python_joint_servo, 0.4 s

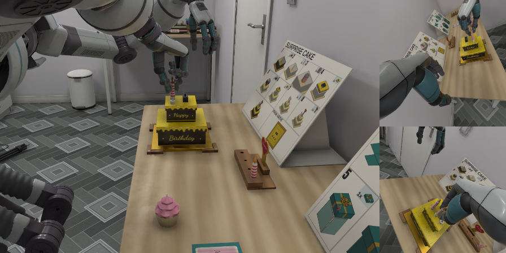R joints -16 129 64 139 69 -56 69, 577 -67 953, 5 3 -100, 88 46 6, 0, tips 22 45 153, 25 71 154, 9 56 79. L joints 99 49 -31 104 94 -95 -21, 716 240 1004, 0 0 -100, -37 93 0, 68, tips 22 -14 153, 30 -102 155, 6 -102 154. Torso joints 272. Base. Camera 487 -1012 1239, 14 91 -40, 99 -15 0
right.servo_j([-0.282, 2.246, 1.111, 2.430, 1.212, -0.970, 1.211])
right.gripper.move(0.000)
right.move_thumb(0.022, 0.045, 0.153)
right.move_index(0.025, 0.071, 0.154)
right.move_middle(0.009, 0.056, 0.079)
left.servo_j([1.723, 0.847, -0.545, 1.807, 1.634, -1.655, -0.362])
left.gripper.move(0.068)
left.move_thumb(0.022, -0.014, 0.153)
left.move_index(0.030, -0.102, 0.155)
left.move_middle(0.006, -0.102, 0.154)
torso.move(0.272)
base.move(0.000, 0.000, 0.000)

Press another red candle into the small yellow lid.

right.servo_j([-0.274, 2.247, 1.112, 2.429, 1.223, -0.972, 1.207])
right.move_thumb(0.026, 0.061, 0.147)
right.move_index(0.027, 0.055, 0.148)
left.move_thumb(0.021, -0.014, 0.153)
